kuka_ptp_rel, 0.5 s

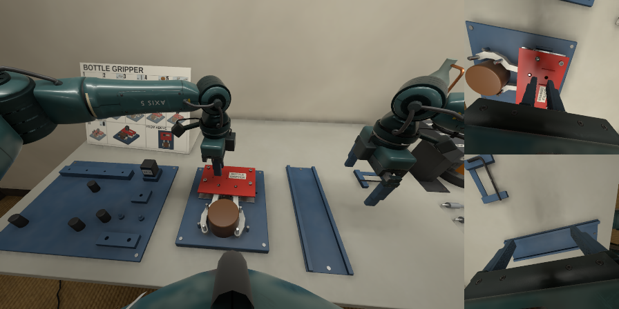R joints 95 69 -91 115 -87 93 -39, 400 -310 937, 0 0 -100, -100 9 0, 110. L joints 98 20 -99 92 -83 83 -26, 460 37 917, 0 -1 -100, 99 -14 1, 20. Torso joints 344. Base. Head 0 42. Camera 113 0 1279, 74 0 -67, 0 -100 0

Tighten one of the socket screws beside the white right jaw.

L: PTP_REL {A1 1.35, A2 -4.54, A3 -1.99, A4 -4.40, A5 1.82, A6 -1.28, A7 31.95}
